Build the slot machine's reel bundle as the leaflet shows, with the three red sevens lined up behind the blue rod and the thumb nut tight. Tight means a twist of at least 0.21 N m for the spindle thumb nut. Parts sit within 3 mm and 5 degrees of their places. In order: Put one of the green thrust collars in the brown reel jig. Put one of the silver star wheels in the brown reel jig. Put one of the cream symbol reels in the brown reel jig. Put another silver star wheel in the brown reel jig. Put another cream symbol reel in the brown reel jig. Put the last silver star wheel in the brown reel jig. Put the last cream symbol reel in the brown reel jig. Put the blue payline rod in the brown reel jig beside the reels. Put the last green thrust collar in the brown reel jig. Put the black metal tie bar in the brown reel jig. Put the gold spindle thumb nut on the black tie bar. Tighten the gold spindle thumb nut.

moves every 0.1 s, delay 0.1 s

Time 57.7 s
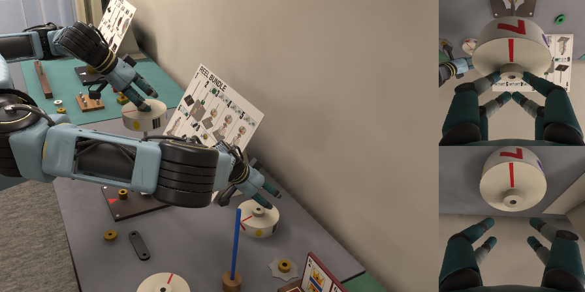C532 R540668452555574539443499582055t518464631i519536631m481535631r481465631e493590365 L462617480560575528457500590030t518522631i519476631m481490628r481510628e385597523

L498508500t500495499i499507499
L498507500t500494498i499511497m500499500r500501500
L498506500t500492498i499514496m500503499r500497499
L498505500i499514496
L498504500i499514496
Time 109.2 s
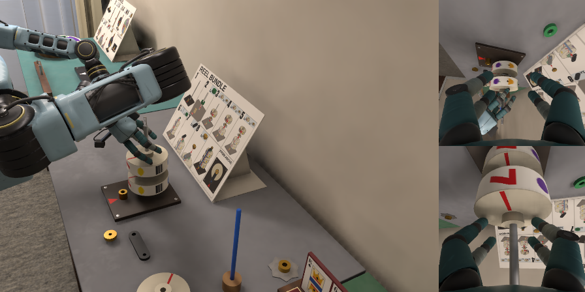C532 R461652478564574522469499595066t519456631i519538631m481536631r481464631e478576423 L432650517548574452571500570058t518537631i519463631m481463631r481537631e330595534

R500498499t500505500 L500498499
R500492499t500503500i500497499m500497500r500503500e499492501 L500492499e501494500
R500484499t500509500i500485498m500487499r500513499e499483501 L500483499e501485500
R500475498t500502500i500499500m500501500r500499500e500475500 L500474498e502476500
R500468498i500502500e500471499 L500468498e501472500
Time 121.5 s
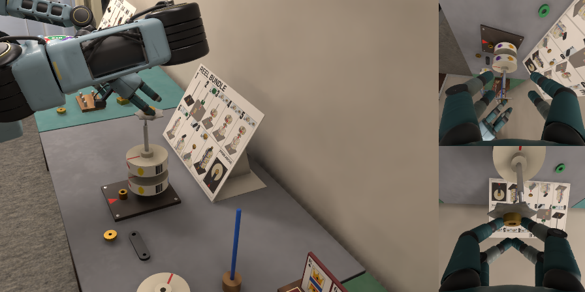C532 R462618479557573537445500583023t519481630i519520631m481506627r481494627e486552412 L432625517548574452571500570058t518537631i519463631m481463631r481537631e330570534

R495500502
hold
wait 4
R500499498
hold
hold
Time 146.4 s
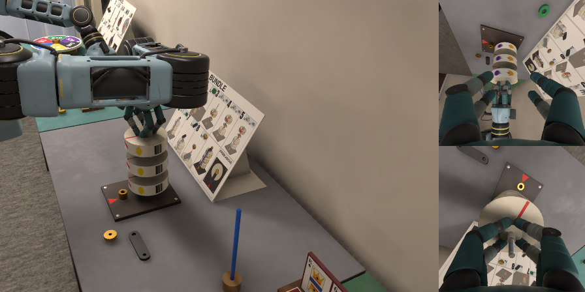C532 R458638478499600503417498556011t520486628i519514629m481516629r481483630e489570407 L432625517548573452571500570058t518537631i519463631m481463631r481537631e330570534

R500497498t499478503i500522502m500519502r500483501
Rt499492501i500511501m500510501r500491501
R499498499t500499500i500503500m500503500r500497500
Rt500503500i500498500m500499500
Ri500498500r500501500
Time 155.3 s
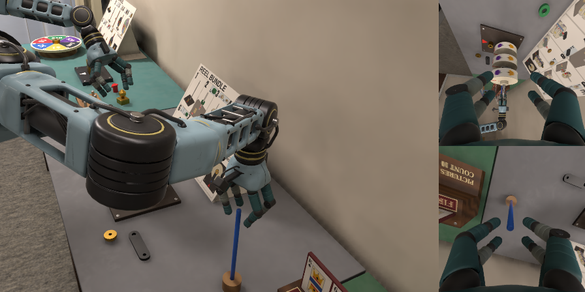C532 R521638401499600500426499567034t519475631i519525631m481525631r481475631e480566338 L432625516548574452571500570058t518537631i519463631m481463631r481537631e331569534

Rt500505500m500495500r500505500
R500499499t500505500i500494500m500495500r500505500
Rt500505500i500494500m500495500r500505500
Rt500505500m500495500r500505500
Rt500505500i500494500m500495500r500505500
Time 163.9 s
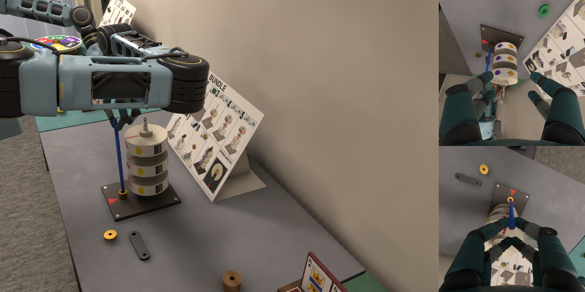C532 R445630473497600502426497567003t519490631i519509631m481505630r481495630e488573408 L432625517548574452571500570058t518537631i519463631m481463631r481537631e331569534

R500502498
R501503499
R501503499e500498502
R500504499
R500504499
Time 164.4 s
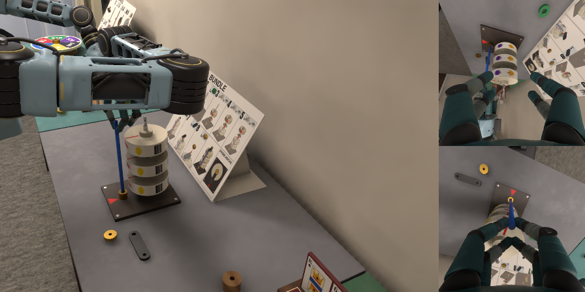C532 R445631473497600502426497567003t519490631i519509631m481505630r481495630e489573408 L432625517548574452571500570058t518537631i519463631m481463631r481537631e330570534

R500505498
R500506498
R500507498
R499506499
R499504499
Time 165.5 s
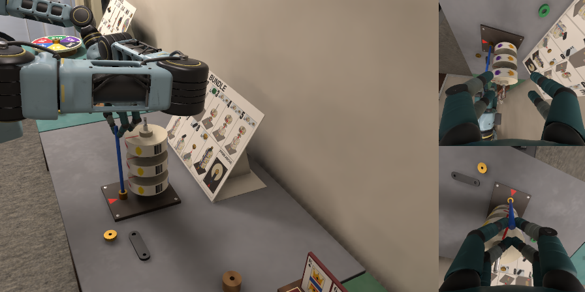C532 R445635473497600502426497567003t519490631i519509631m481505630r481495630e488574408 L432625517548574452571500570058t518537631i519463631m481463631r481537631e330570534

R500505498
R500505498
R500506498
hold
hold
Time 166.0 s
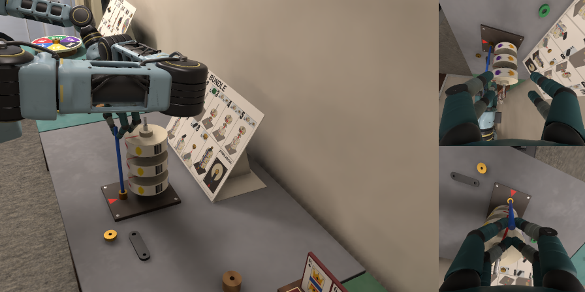C532 R445637473497600502426497567000t519494630i519504629m481505630r481495630e488575408 L432625517548574452571500570058t518537631i519463631m481463631r481537631e331570534

Rt500514493i500480488
hold
Rt500509496i500486493m500485492r500515492
Rt500505498i500492497m500491496r500509496
Rt500503499i500494498m500493497r500507497
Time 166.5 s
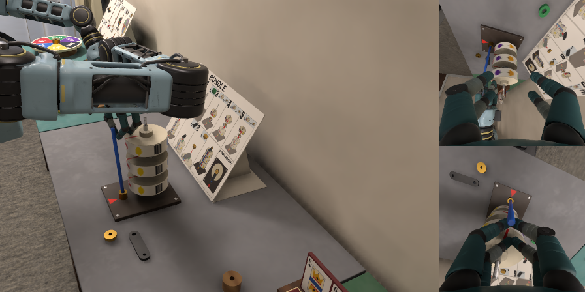C532 R445637473497600502426497567000t519493630i519505630m481505630r481494630e488575408 L432625517548574452571500570058t518537631i519463631m481463631r481537631e330570534

R500499499t500496500i500503500m500503499r500498499
R500497499t500487501i500514501m500513501r500487501
R500496499t500485501i500518502m500516501r500484501
R500496498t500488501i500516501m500514501
hold
Ri500504500
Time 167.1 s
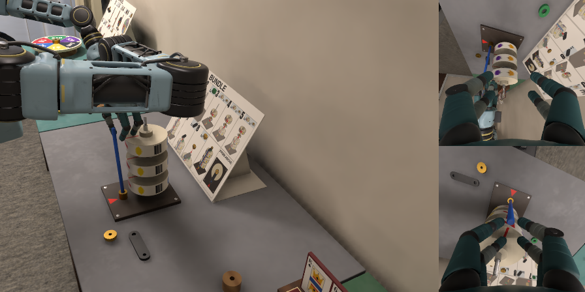C532 R445636473497600502426497567025t519479631i519520631m481520631r481480631e488575408 L432625517548574452571500570058t518537631i519463631m481463631r481537631e330570534

hold
hold
R498499497
R497498496
R496497494
R496497493
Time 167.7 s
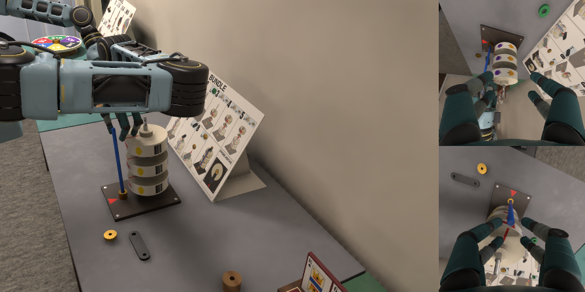C532 R444635472497600502426497567029t519478631i519523631m481522631r481478631e488575408 L432625517548574452571500570058t518537631i519463631m481463631r481537631e330570534

hold
hold
R500499498
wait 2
R499499498t500511500i500488500m500489500r500511500
R498499497t500504499i500495499m500495499r500505499
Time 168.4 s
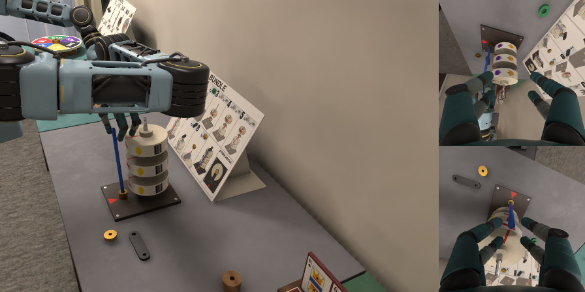C532 R443635471497600502426497567026t519479631i519521631m481521631r481479631e489574407 L432625517548574452571500570058t518537631i519463631m481463631r481537631e330570534

Rt500504500i500496500m500496500r500504500
Rt500505500i500495500m500495500r500506500
Rt500504500i500496500m500496500r500505500
Rt500505500i500495500m500496500r500505500
Rt500503499i500496499m500497499r500504499
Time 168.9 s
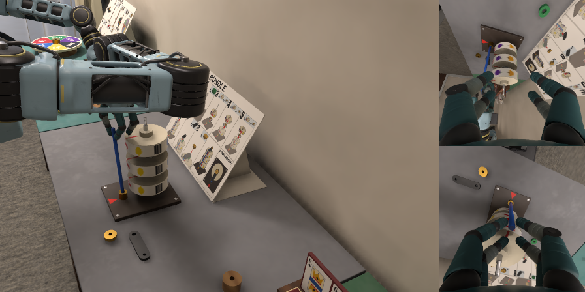C532 R443635471497600502426497567010t519487631i519513631m481513631r481488631e489574407 L432625517548574452571500570058t518537631i519463631m481463631r481537631e330570534

Rt500507497i500491496m500491496r500509496
R501500499t500510496i500485494m500485494r500515494
R501500500t500510496i500485493m500486494r500514494
R502499502
R502499503i500486494m500491496r500509496
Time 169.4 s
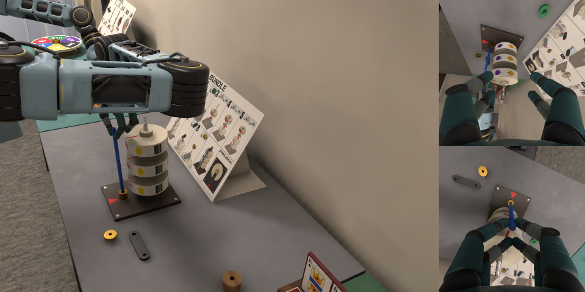C532 R443635471497600502426497567005t519490630i519511630m481506628r481495629e489575407 L432625517548574452571500570058t518537631i519463631m481463631r481537631e330570534

R502499503t500508497i500487495m500493497r500507496
Rt500507497i500488495r500506497
R501499500i500489495m500494497
Rt500506498i500489496m500495498r500505498
Ri500490496
hold
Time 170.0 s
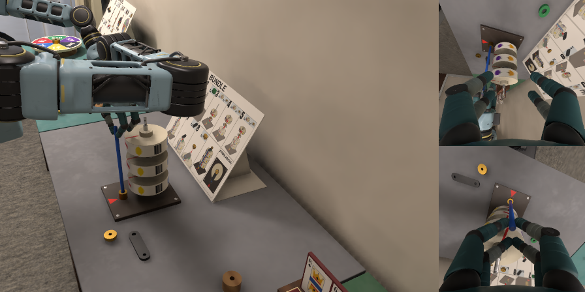C532 R444635472497600502426497567005t519490631i519511631m481507629r481494629e488574408 L432625517548574452571500570058t518537631i519463631m481463631r481537631e330570534

Rt500506498m500496498r500504498
Rt500505498i500491496
R500500499i500492497m500497499r500503499
R501501499t500504498i500493497m500498499r500502499
R501503499
R501503499
R500503499t500505499i500492497m500496499r500504499
Rt500507498i500489496m500494498r500507497
Rt500508497i500487495m500492497r500508496
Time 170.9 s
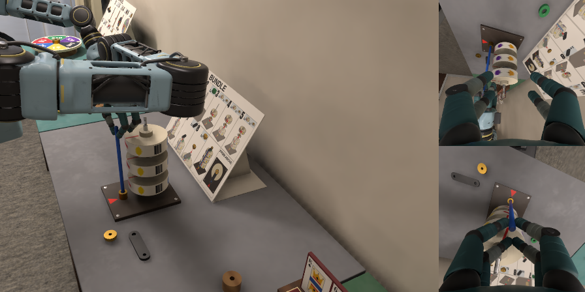C532 R444636473497600502426497567005t519490630i519511630m481507629r481494629e488575408 L432625517548574452571500570058t518537631i519463631m481463631r481537631e330570534

Rt500506497i500489495m500493497r500507496
Rt500504498i500493497m500496498r500504498
R500500498t500502499i500496498m500498499r500501499
Rt500501500i500498499m500499500
R500499498i500499500r500501500
Rt500499500i500501500m500501500r500500499
R500498498t500497500i500503500m500503500r500498500
Rt500495500i500505500m500505500r500495500
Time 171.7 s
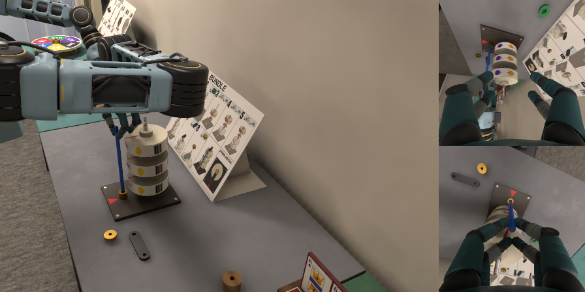C532 R445636472497600502426497567005t519489630i519511630m481508629r481493629e488575408 L432625517548574452571500570058t518537631i519463631m481463631r481537631e330570534

Rt500486500i500514500m500514501r500486501
Rt500488501i500512501m500513502r500485502
Rm500511502
Rm500506501r500493501
Rm500504500
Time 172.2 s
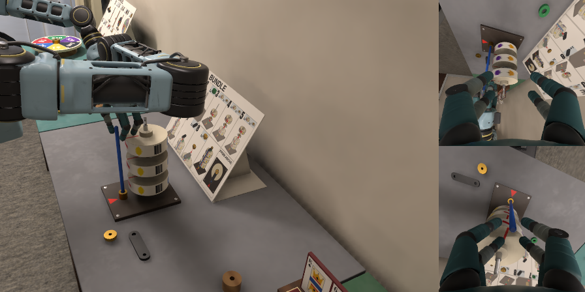C532 R445635472497600502426497567030t519476631i519523631m481522631r481478631e488575408 L432625517548574452571500570058t518537631i519463631m481463631r481537631e330570534

Ri500501500
Ri500501500
Rr500499500
hold
hold
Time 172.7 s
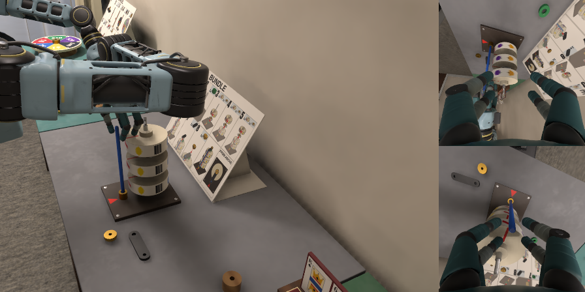C532 R445635472497600502426497567032t519476631i519524631m481524631r481476631e488575408 L432625517548574452571500570058t518537631i519463631m481463631r481537631e330570534

hold
hold
R500496498 L501502500500499500500t500498500i500502500m500502500r500498500
R500492498 L502506501500496500500t500496500i500506500m500506500r500494500
R500485498 L503511502500493500500t500488498i500518497m500518497r500482497
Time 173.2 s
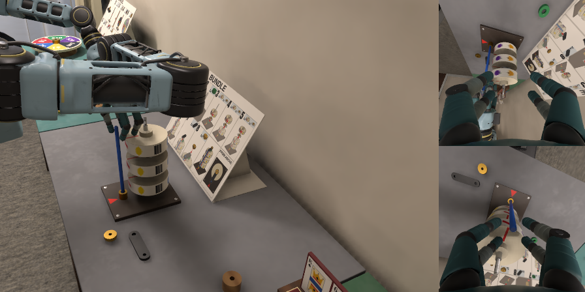C532 R445634472497600502426496567032t519476631i519524631m481524631r481476631e488574407 L432626517548573452570500571055t518536631i519464631m481464631r481535631e331570534

R501479498 L504516503500490500500t500495499i500507499m500507499r500493499
R502471495 L505519504501489500500t500501500i500498500m500498500r500502500
R503468492499501500500 L506520505501488500500
R506476484499507500500 L506520505501487500500
R510488476499514500500e508492480 L505520505500487500500e503502500
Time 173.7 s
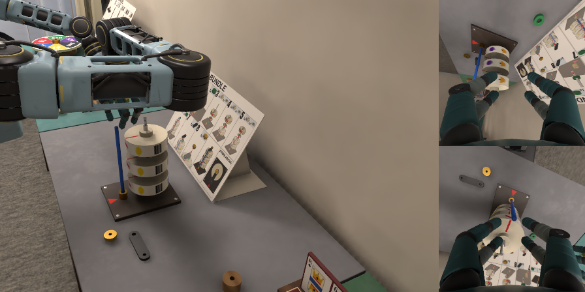C532 R445623470497600502427497569032t519476631i519524631m481524631r481476631e490570405 L435634520555574461558500582050t518533631i519468631m481467631r481532631e331572534

R514501469499518499500 L505519505500487500500
R516508464499521500500 L504520505500487500500
R517512461499521500500 L505520505501487500500
R517512460499522500500 L505520505501488500500
R517514461498522499500 L506519506501488500500
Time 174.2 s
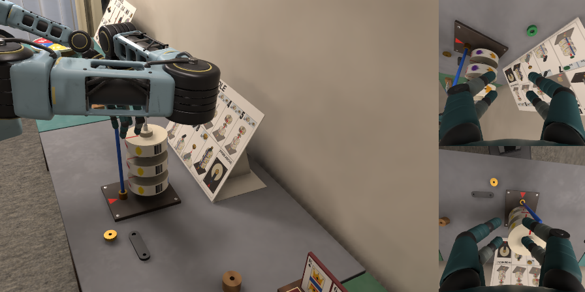C532 R452626455498600502451497587032t519476631i519524631m481524631r481476631e494570390 L438643523561574472541500591051t518534631i519466631m481466631r481533631e332574534

R515516463498522500500 L506519506500488500500
R513519467498521500500 L507519506500487500500
R511521470499521500500 L507519505500487500500
R509520475499522499500 L509520505501487500500e516502503
R507519478499522499500e498504478 L510521505501487500500
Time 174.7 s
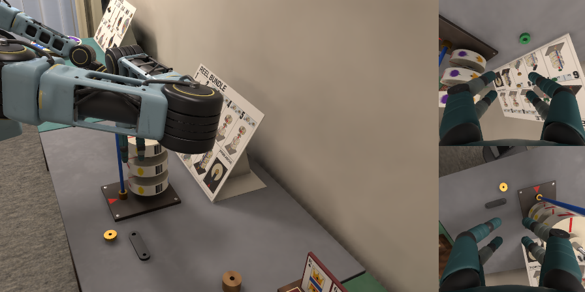C532 R457634442499600501482499598032t519476631i519524631m481524631r481476631e494573374 L441652526565574484524501597051t518534631i519466631m481466631r481533631e337576534

R505519482499522500500 L512522506501487500500
R504521484500522500500 L513523505500487499500
R502522485500521500500 L514524506500487499500
R502523486500521500500 L515524506500487500500
R502524486500521500500 L515524506500487500500
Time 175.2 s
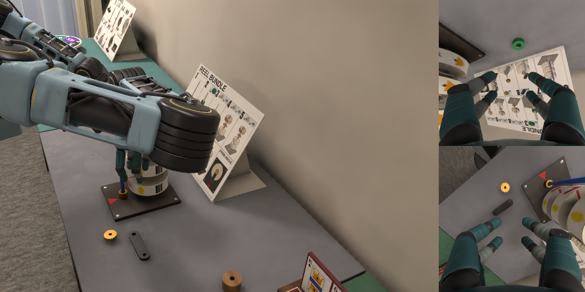C532 R459644435499600501515500599032t519476631i519524631m481524631r481476631e492576367 L447662529568574496505500600051t518534631i519466631m481466631r481533631e344582533

R502525487500522500500 L515525506501487500500
R502525487500522500500 L515525506501487500500
R501524487500522500500 L515524506501487500500
R500523488500522500500 L513522505500488500500
R501522490500522499500 L511520504500489500500
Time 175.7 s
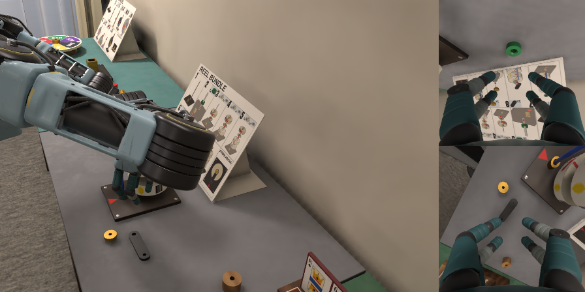C532 R460654429499600501546500589032t519476631i519524631m481524631r481476631e490580362 L454673531567574508487501599051t518534631i519466631m481466631r481533631e350595528

R501521491500522499500 L508515503501491500500
R500522492500521500500 L506510502501494500500
R499530491501521500500e498509498 L503506502501496500500
R500538491501521500500
R499541493500521500500 L499500500
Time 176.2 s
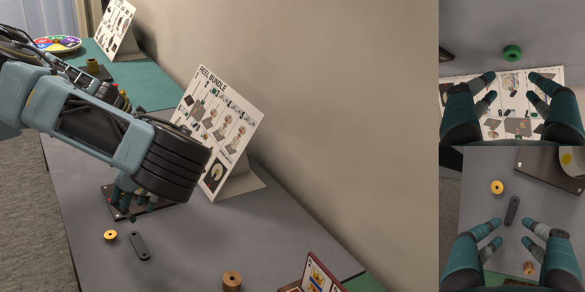C532 R460667426500600501572500569032t519476631i519524631m481524631r481476631e489584360 L457678532566574514479500598051t518534631i519466631m481466631r481533631e353601525

R499538496500521500500
R499531498500517500500
R498523498501513499500
hold
R499505499
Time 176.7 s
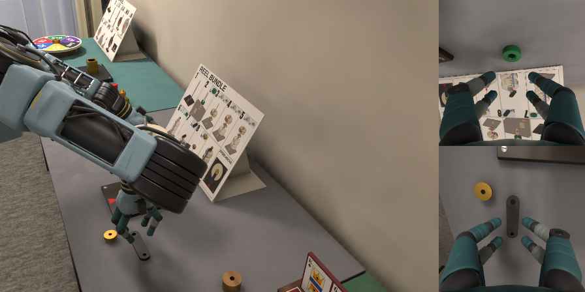C532 R460679425500600501587499550032t519476631i519524631m481524631r481476631e487590362 L457678532566574515478500598051t518534631i519466631m481466631r481533631e353601525

R499501500500501500500
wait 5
R499499500
hold
hold
R499500500 L499503500
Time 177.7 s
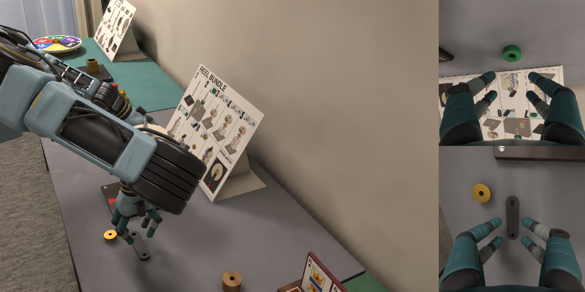C532 R460680425500600501587500549032t519476631i519524631m481524631r481476631e487590363 L457677532566574515478500598051t518534631i519466631m481466631r481533631e353601525

L499506499
L499511499
L500514500
L500516500
L500515499
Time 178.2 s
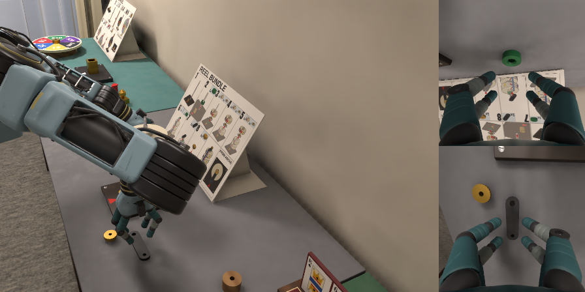C532 R460680425500600501587499549032t519476631i519524631m481524631r481476631e487590363 L457682533566574515478500598051t518534631i519466631m481466631r481533631e355603524

L499513499
L500511499
L500508499
L499506499
L499503499
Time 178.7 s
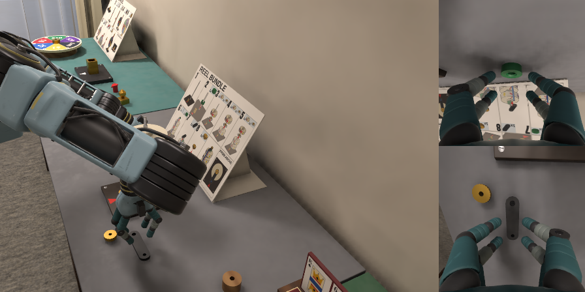C532 R460680425500600501587499549032t519476631i519524631m481524631r481476631e487590363 L458687532566574515478500598051t518534631i519466631m481466631r481533631e356605522

hold
hold
L499501499t500494500i500506500m500506500r500494500
L498502499t500488500i500512500m500512500r500488500
Lm500512500r500488500
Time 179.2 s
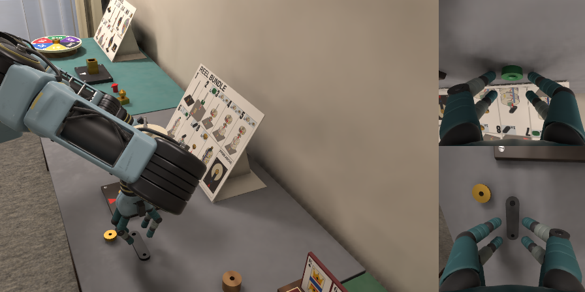C532 R460680425500600501587499549032t519476631i519524631m481524631r481476631e487590363 L458687532566574515478500598045t518529631i519468631m481470631r481529631e357606521

Lt500490500i500512500m500511500r500489500
Lt500496500i500511500m500505500r500495500
L498502502t500497500i500506499m500504500r500496500
Lm500504499r500497499
Lt500493498i500514496m500512496r500489496
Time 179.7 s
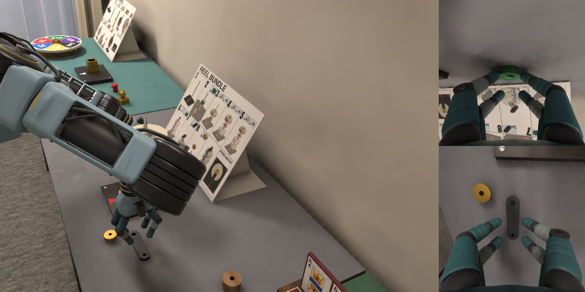C532 R460680425500600501587499549032t519476631i519524631m481524631r481476631e487590363 L458687532566574514478501598032t518520631i519472632m481481631r481519631e357605521

Lt500488495i500523492m500519492r500481492
Lt500486495i500526491m500520492r500480492
Lt501486495i500526491
Lt501488496i500524492m500508497r500492497
Lt500489497i500523493m500506498r500494498
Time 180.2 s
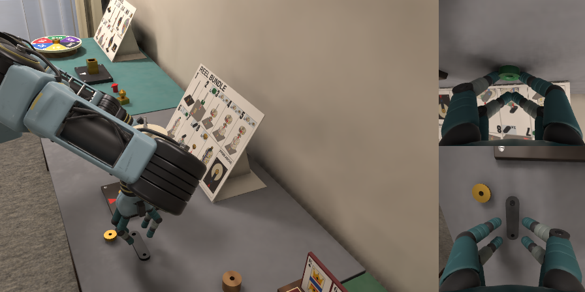C532 R460680425500600501587499549032t519476631i519524631m481524631r481476631e487590363 L458688532566574514478501598028t519518630i519474631m481494627r481506626e356606521

Lt500490497i500520494m500504498r500496498
Lt500491498i500519495m500502499r500498499
Lt500493498i500516496m500501500r500499500
L498501501t500494499i500514497m500499501r500501501
L498499501t500495499i500513498m500498501r500502501
L498496500t500496499i500512498m500497501r500503501
L498492500t500496499i500510498m500496501r500504501
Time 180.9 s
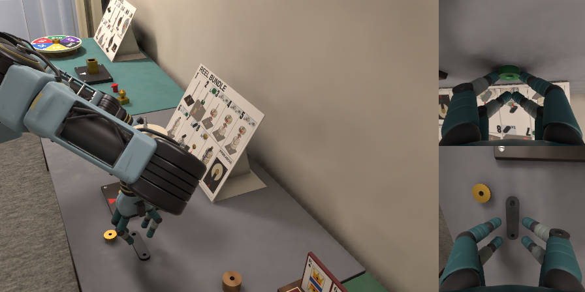C532 R460680425500600501587500549032t519476631i519524631m481524631r481476631e487590363 L457687532566574515478500598029t518519631i519474631m481492628r481508628e356605522

L498488499t500497499i500507499m500494502r500506502
L498484499i500506499
L498479498m500497501r500503501
L498472497
L498464493500501500500
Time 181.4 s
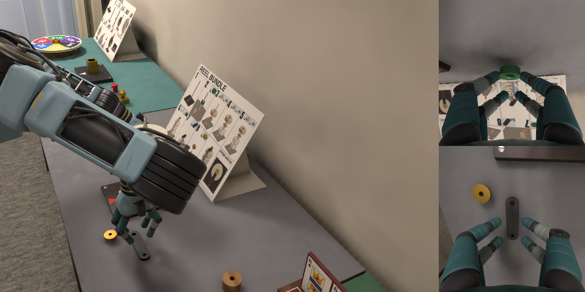C532 R460680425500600501587499549032t519476631i519524631m481524631r481476631e487590363 L457681532566574515478500598029t518520631i519474632m481487630r481513630e353602524

L498456488500503500500
L497449483500504500500t500495499i501508498m500501500r500499500
L497444481500505500500t500495498i501509498m500502499r500498499
L498441479499506500500t500494498i501510498m500503499r500497499e490472513
L499441478499506500500i501511497r500497499
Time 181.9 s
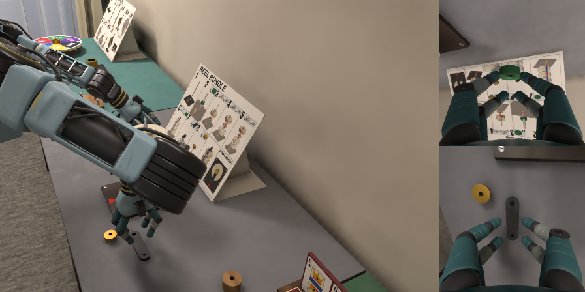C532 R460680425500600501587500549032t519476631i519524631m481524631r481476631e487590363 L456661526566574512482499598029t518519631i519474632m481487630r481513629e347593530

L500442477500506500500t500493498i501512497m500503499r500497499
L500444475500506500500i501512497m500503499r500497499
L501445470500506500500i501512497m500502499r500498499
L502447464499506500500i501511497
L504450459499506500500t500494498i501511497m500499500r500501500
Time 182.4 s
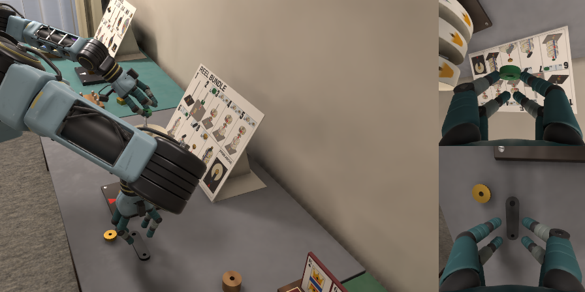C532 R460680425500600501587500549032t519476631i519524631m481524631r481476631e487590363 L456636516567574507491499600029t518519631i519475631m481491628r481509628e346584533

L506454456499506500500i501510497e518486504
L508459454500506500500i501510498
L509465451500506500500i501511497
L510475450500505500500t500493498i501512497m500502500r500499500
L510489453t500495499i501509498m500499501r500501501
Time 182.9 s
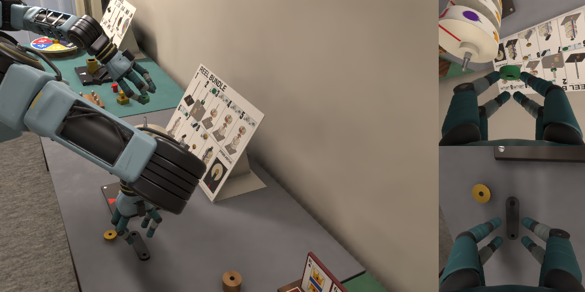C532 R460680425500600501587500549032t519476631i519524631m481524631r481476631e487590363 L458618496567574501499500600028t518519631i519475631m481490628r481510628e356580534

L509499459t500496499i501506498m500496501r500504501
L507506467i501506498
L505506476t500496499i501506499r500503501
L503505485i501507499
L501502492t500495499i501509499m500501500r500499500
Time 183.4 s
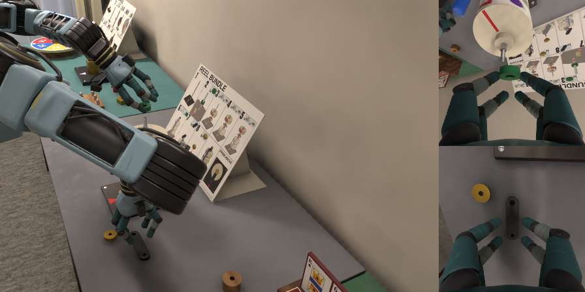C532 R460680425500600501587500549032t519476631i519524631m481524631r481476631e487590363 L462618481567574500500500600029t518519631i519474631m481487629r481513629e367583530

L499501496i501509498m500502499r500498499
Li501509498
Lt500495498i501508498m500501500r500499500
Li501508498
Li501507499m500499501r500501501
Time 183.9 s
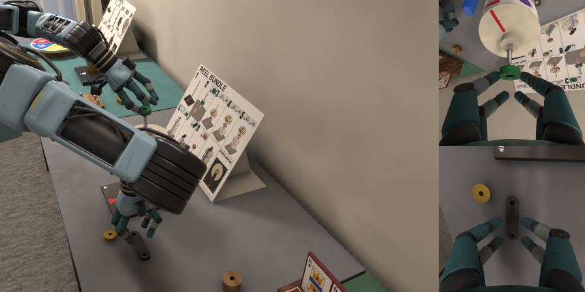C532 R460680425500600501587500549032t519476631i519524631m481524631r481476631e487590363 L462619479568574500501500600029t518519631i519475631m481488629r481512629e367583530

Li501507499
L499502499i501507498
L498505499t500496499i501508498
L498509498i501508498
L498512499i501508498
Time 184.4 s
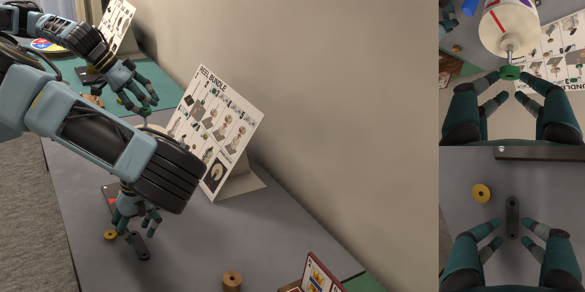C532 R460680425500600501587500549032t519476631i519524631m481524631r481476631e487590363 L462620479568574500501500600029t518519631i519474632m481487630r481513630e367584530

L498515499i501508498
L498516499i502508498
L498515499i502508498
L498513499i502507498
L499511499i502507499
